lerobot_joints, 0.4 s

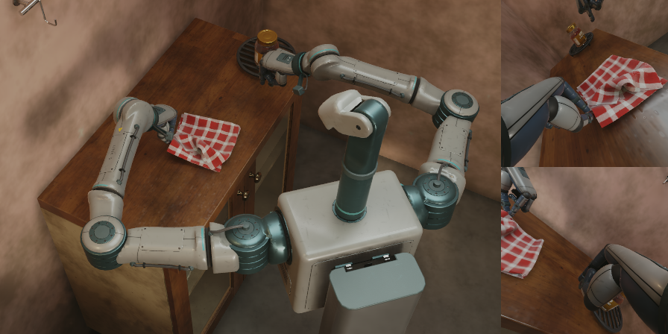R joints 86 42 100 100 -98 -50 36, 620 7 1010, 25 23 -94, 70 63 34, 0, tips 22 45 80, 18 50 119, 6 37 88, -8 32 78, -20 32 71. L joints 84 80 99 105 -61 -66 0, 543 290 953, 2 -2 -100, -77 64 -3, 0, tips 15 -40 123, 17 -54 121, 7 -35 77, -8 -29 64, -17 -31 56. Torso joints 773. Camera -656 421 2358, 59 -18 -79, -27 -96 1
{"right_j1.pos": 85.7, "right_j2.pos": 42.2, "right_j3.pos": 99.6, "right_j4.pos": 100.0, "right_j5.pos": -98.1, "right_j6.pos": -49.9, "right_j7.pos": 36.0, "right_grip.pos": 0, "right_thumb_x.pos": 21.7, "right_thumb_y.pos": 44.9, "right_thumb_z.pos": 80.0, "right_index_x.pos": 17.9, "right_index_y.pos": 50.0, "right_index_z.pos": 119.4, "right_middle_x.pos": 5.8, "right_middle_y.pos": 36.6, "right_middle_z.pos": 87.5, "right_ring_x.pos": -8.4, "right_ring_y.pos": 31.6, "right_ring_z.pos": 78.3, "right_little_x.pos": -19.8, "right_little_y.pos": 32.3, "right_little_z.pos": 70.9, "left_j1.pos": 83.7, "left_j2.pos": 79.7, "left_j3.pos": 99.3, "left_j4.pos": 104.7, "left_j5.pos": -61.2, "left_j6.pos": -65.7, "left_j7.pos": -0.1, "left_grip.pos": 0, "left_thumb_x.pos": 15.0, "left_thumb_y.pos": -40.5, "left_thumb_z.pos": 122.9, "left_index_x.pos": 17.0, "left_index_y.pos": -54.0, "left_index_z.pos": 120.5, "left_middle_x.pos": 6.5, "left_middle_y.pos": -34.9, "left_middle_z.pos": 76.6, "left_ring_x.pos": -7.7, "left_ring_y.pos": -29.0, "left_ring_z.pos": 64.3, "left_little_x.pos": -16.9, "left_little_y.pos": -31.2, "left_little_z.pos": 56.5, "t1.pos": 773.0}

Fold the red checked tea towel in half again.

{"right_j1.pos": 84.9, "right_j2.pos": 43.1, "right_j3.pos": 100.3, "right_j4.pos": 99.8, "right_j5.pos": -95.8, "right_j6.pos": -47.1, "right_j7.pos": 30.6, "right_grip.pos": 0, "right_thumb_x.pos": 21.7, "right_thumb_y.pos": 45.5, "right_thumb_z.pos": 80.4, "right_index_x.pos": 17.8, "right_index_y.pos": 49.7, "right_index_z.pos": 119.6, "right_middle_x.pos": 5.9, "right_middle_y.pos": 36.5, "right_middle_z.pos": 87.1, "right_ring_x.pos": -8.4, "right_ring_y.pos": 31.5, "right_ring_z.pos": 78.1, "right_little_x.pos": -19.7, "right_little_y.pos": 32.3, "right_little_z.pos": 70.8, "left_j1.pos": 85.1, "left_j2.pos": 81.6, "left_j3.pos": 100.0, "left_j4.pos": 104.7, "left_j5.pos": -58.6, "left_j6.pos": -66.2, "left_j7.pos": -1.5, "left_grip.pos": 0, "left_thumb_x.pos": 18.2, "left_thumb_y.pos": -66.0, "left_thumb_z.pos": 110.1, "left_index_x.pos": 20.9, "left_index_y.pos": -33.9, "left_index_z.pos": 111.7, "left_middle_x.pos": 6.5, "left_middle_y.pos": -33.6, "left_middle_z.pos": 71.4, "left_ring_x.pos": -7.9, "left_ring_y.pos": -29.1, "left_ring_z.pos": 63.5, "left_little_x.pos": -16.3, "left_little_y.pos": -31.0, "left_little_z.pos": 57.5, "t1.pos": 773.0}
